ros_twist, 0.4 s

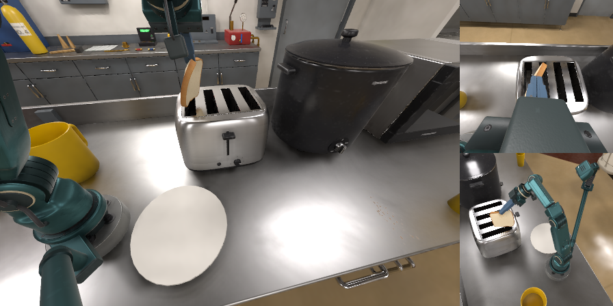R 353 -52 1221, 56 46 -69, 63 -78 0, 0. Camera 68 -354 1310, 59 40 -70, 56 -83 0

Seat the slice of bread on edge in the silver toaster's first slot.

twist: {linear: {x: 0.052, y: 0.057, z: -0.004}, angular: {x: 0.00, y: 0.00, z: 0.06}}
gripper: {position: 0.000}
